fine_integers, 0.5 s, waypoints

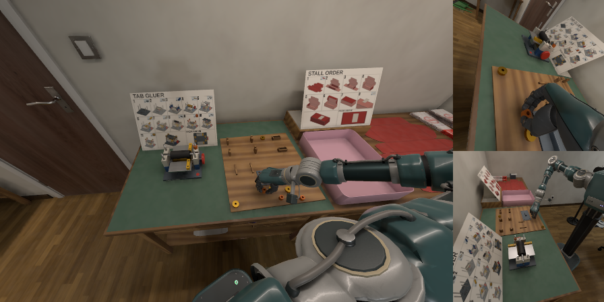R 310 -340 41, 1 0 -100, 89 46 1, 10, tips 16 34 124, 24 59 125, 6 60 125, -10 41 60, -21 40 54. Base. Head -30 47. Camera 120 -46 621, 59 -34 -73, -50 -86 0
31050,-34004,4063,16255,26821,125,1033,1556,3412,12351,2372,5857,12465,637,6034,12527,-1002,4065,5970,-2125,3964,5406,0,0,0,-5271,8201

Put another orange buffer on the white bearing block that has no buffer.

36145,-29132,11084,14579,27764,217,0,1454,4188,12068,2272,5557,12365,582,5407,12220,-1002,4165,5670,-2163,4156,5102,-34,6,-4,-5266,8200
